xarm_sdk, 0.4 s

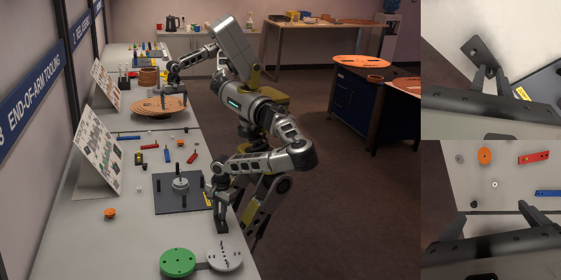R 199 -470 187, 0 0 -100, 100 -6 0, 110. L 324 289 35, 0 0 -100, 40 -91 0, 24. Base. Camera 876 1262 877, -42 -80 -43, -89 45 2
right.set_servo_cartesian([198.8, -469.7, 187.3, 180.0, -0.1, 86.7])
right.set_gripper_position(850)
left.set_servo_cartesian([323.9, 289.5, 35.4, -180.0, 0.1, 23.8])
left.set_gripper_position(183)
base.move(0.0, 0.0, 0.0)

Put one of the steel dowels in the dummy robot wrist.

right.set_servo_cartesian([198.8, -469.7, 187.2, 180.0, -0.1, 86.7])
left.set_servo_cartesian([323.1, 289.3, 35.3, -180.1, 0.1, 23.8])
left.set_gripper_position(0)
base.move(-0.1, 0.0, 0.0)
